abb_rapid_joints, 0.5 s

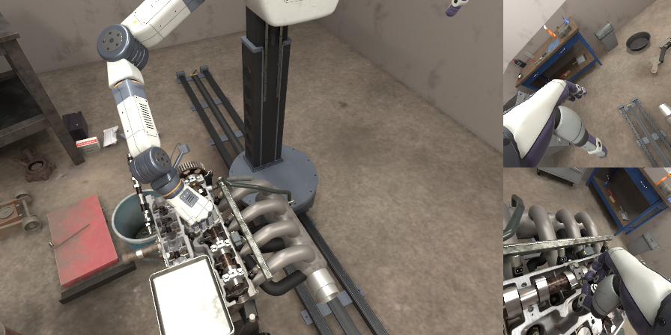R joints -3 61 -19 77 102 -41 -65, 436 -479 740, 0 0 -100, 79 61 0, 0, tips 17 34 106, 19 55 109, 6 43 74, -10 40 66, -22 39 59. L joints 88 3 -49 77 40 -110 50, 625 -13 1258, 0 0 -100, -100 0 0, 96, tips 15 12 123, 21 -106 124, 4 -106 125, -13 -107 122, -28 -104 102. Torso joints 750. Base. Camera 920 -563 1474, -61 29 -74, 44 90 -1
T_ROB_R: MoveAbsJ [-3.2,61.4,-18.5,76.7,101.7,-41.1,-64.6], vmax, fine, tool0;
T_ROB_R: g_MoveTo 0.0;
T_ROB_R: Set_thumb [17.1,34.1,106.5];
T_ROB_R: Set_index [18.6,55.0,109.0];
T_ROB_R: Set_middle [6.1,43.0,74.1];
T_ROB_R: Set_ring [-10.1,40.3,65.9];
T_ROB_R: Set_little [-21.6,39.0,59.1];
T_ROB_L: MoveAbsJ [88.3,3.0,-48.7,76.8,40.2,-109.7,49.8], vmax, fine, tool0;
T_ROB_L: g_MoveTo 96.0;
T_ROB_L: Set_thumb [15.0,12.0,123.1];
T_ROB_L: Set_index [21.1,-105.6,124.2];
T_ROB_L: Set_middle [4.0,-106.2,125.3];
T_ROB_L: Set_ring [-12.6,-106.9,121.5];
T_ROB_L: Set_little [-28.2,-104.4,102.2];
Set_torso [750.1];
Set_base [0.0,0.0,0.0];

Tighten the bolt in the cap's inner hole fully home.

T_ROB_R: MoveAbsJ [-14.6,60.5,-12.1,89.5,59.1,-27.5,-0.8], vmax, fine, tool0;
T_ROB_R: Set_thumb [18.3,38.0,104.4];
T_ROB_R: Set_index [19.1,49.6,106.0];
T_ROB_R: Set_middle [6.1,43.3,69.2];
T_ROB_R: Set_ring [-10.1,40.3,61.2];
T_ROB_R: Set_little [-20.4,39.1,55.7];
T_ROB_L: MoveAbsJ [88.2,3.1,-48.7,77.0,40.2,-109.7,49.8], vmax, fine, tool0;
